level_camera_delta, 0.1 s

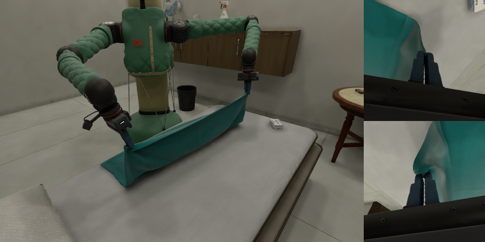R -197 386 615, 29 95 8, -63 13 76, 5. L 388 389 1167, 1 98 -21, 78 -14 -60, 4. Camera 614, -1 44 90, 100 2 0

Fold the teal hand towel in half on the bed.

R509506491499502501495 L508507491500500500496
